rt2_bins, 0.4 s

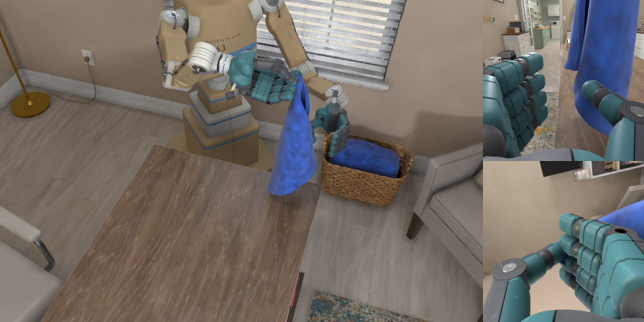R 837 -141 1323, 69 71 -11, -23 7 -97, 0, tips 0 -11 178, 43 5 183, 14 5 183, -14 5 183, -43 5 183. L 815 47 985, 70 -71 3, -71 -70 0, 51, tips 0 40 180, 43 -37 184, 14 -37 184, -14 -37 184, -43 -37 184. Camera 1728 -751 2145, -61 31 -73, 45 89 0

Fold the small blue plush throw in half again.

0 128 128 128 128 128 128 255 128 128 128 128 128 128 128 128 128 128 128 128 128 128 128 128 128 128 128 128 128 171 128 128 128 128 128 128 128 128 128 128 128 128 128 128 128
